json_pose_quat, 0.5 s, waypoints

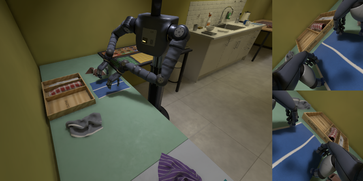R 326 -338 60, 0 0 -100, 100 -8 -1, 56, tips 15 11 124, 21 82 125, 4 82 126, -13 83 122, -27 85 110. L 378 -155 59, 1 0 -100, -85 53 0, 56, tips 15 -12 124, 21 -83 125, 4 -82 125, -13 -83 122, -28 -85 110. Base. Camera 997 567 732, -63 -48 -61, -62 78 2
{"right": {"position": [0.326, -0.338, 0.060], "rotation": [0.003, -0.736, -0.677, 0.000], "gripper": 0.056, "thumb": [0.015, 0.011, 0.124], "index": [0.021, 0.082, 0.125], "middle": [0.004, 0.082, 0.126], "ring": [-0.013, 0.083, 0.122], "little": [-0.027, 0.085, 0.110]}, "left": {"position": [0.378, -0.155, 0.059], "rotation": [0.003, -0.485, 0.875, -0.001], "gripper": 0.056, "thumb": [0.015, -0.012, 0.124], "index": [0.021, -0.083, 0.125], "middle": [0.004, -0.082, 0.125], "ring": [-0.013, -0.083, 0.122], "little": [-0.028, -0.085, 0.110]}, "base": [0.000, 0.000, 0.000]}

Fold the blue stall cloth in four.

{"right": {"position": [0.321, -0.332, 0.048], "rotation": [0.001, -0.729, -0.685, 0.000], "thumb": [0.015, 0.012, 0.124], "little": [-0.027, 0.084, 0.110]}, "left": {"position": [0.377, -0.161, 0.048], "rotation": [0.001, -0.481, 0.877, 0.001]}}
